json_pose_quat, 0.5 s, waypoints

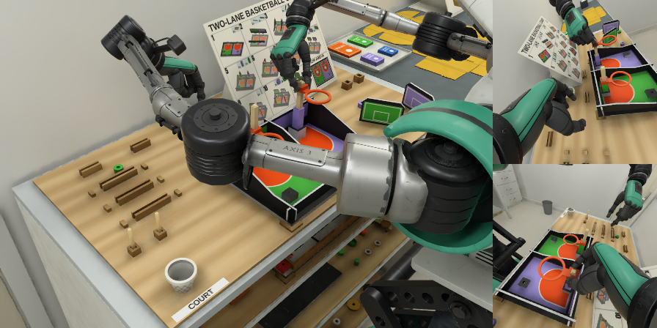R 513 -79 172, -44 0 -90, 1 100 -1, 10, tips 15 29 124, 15 63 125, 7 45 63, -10 43 56, -22 42 51. L 591 189 185, -24 -8 -97, -31 95 0, 29, tips 15 -16 124, 15 -77 126, 6 -43 74, -10 -40 66, -21 -39 60. Base. Camera -109 700 707, 57 -54 -62, -69 -72 0
{"right": {"position": [0.513, -0.079, 0.172], "rotation": [0.223, -0.004, -0.975, 0.003], "gripper": 0.010, "thumb": [0.015, 0.029, 0.124], "index": [0.015, 0.063, 0.125], "middle": [0.007, 0.045, 0.063], "ring": [-0.010, 0.043, 0.056], "little": [-0.022, 0.042, 0.051]}, "left": {"position": [0.591, 0.189, 0.185], "rotation": [0.126, 0.154, -0.980, 0.021], "gripper": 0.029, "thumb": [0.015, -0.016, 0.124], "index": [0.015, -0.077, 0.126], "middle": [0.006, -0.043, 0.074], "ring": [-0.010, -0.040, 0.066], "little": [-0.021, -0.039, 0.060]}, "base": [0.000, 0.000, 0.000]}

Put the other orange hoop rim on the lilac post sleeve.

{"right": {"position": [0.512, -0.079, 0.146], "gripper": 0.000, "thumb": [0.016, 0.040, 0.121], "index": [0.017, 0.054, 0.123], "ring": [-0.010, 0.042, 0.056], "little": [-0.021, 0.041, 0.052]}, "left": {"gripper": 0.030}}
